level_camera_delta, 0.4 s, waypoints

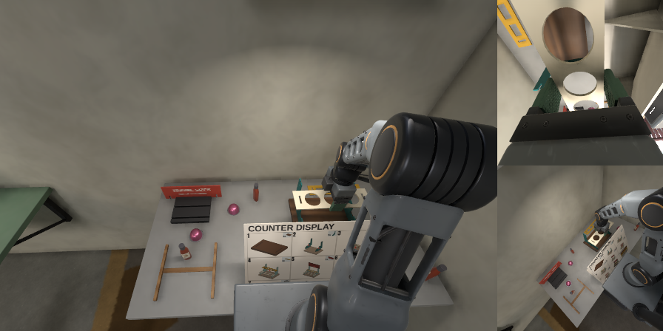R 276 594 406, 0 100 -1, 4 -1 -100, 71. Base. Camera 1620, 0 73 68, 100 0 0

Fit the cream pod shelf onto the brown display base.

R537617515501500500490 B500500500
